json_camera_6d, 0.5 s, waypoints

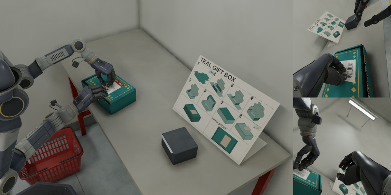R -200 -16 1247, 71 -5 70, 33 -86 -40, 16, tips 15 32 124, 21 62 125, 4 62 125, -12 63 121, -27 65 109. L -203 -68 1423, 8 75 66, -95 -14 28, 6, tips 16 -36 125, 21 -56 126, 4 -57 125, -12 -56 122, -28 -59 109. Base. Camera 1774, 0 -75 -66
{"right": {"position": [-0.200, -0.016, 1.247], "rotation": [-0.624, -0.514, 0.589, 0.330, -0.856, -0.397], "gripper": 0.016, "thumb": [0.015, 0.032, 0.124], "index": [0.021, 0.062, 0.125], "middle": [0.004, 0.062, 0.125], "ring": [-0.012, 0.063, 0.121], "little": [-0.027, 0.065, 0.109]}, "left": {"position": [-0.203, -0.068, 1.423], "rotation": [-0.301, 0.650, -0.698, -0.950, -0.143, 0.277], "gripper": 0.006, "thumb": [0.016, -0.036, 0.125], "index": [0.021, -0.056, 0.126], "middle": [0.004, -0.057, 0.125], "ring": [-0.012, -0.056, 0.122], "little": [-0.028, -0.059, 0.109]}, "base": [0.000, 0.000, 0.000]}

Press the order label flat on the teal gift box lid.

{"right": {"position": [-0.200, -0.015, 1.247], "rotation": [-0.624, -0.514, 0.589, 0.331, -0.856, -0.397], "gripper": 0.016, "thumb": [0.015, 0.032, 0.124], "index": [0.021, 0.063, 0.126], "middle": [0.004, 0.062, 0.125], "ring": [-0.012, 0.063, 0.121], "little": [-0.027, 0.065, 0.109]}, "left": {"position": [-0.218, -0.054, 1.417], "rotation": [-0.303, 0.644, -0.703, -0.950, -0.148, 0.275], "gripper": 0.008, "thumb": [0.019, -0.032, 0.126], "index": [0.021, -0.056, 0.126], "middle": [0.004, -0.056, 0.126], "ring": [-0.012, -0.057, 0.122], "little": [-0.028, -0.059, 0.109]}, "base": [0.000, 0.000, 0.000]}
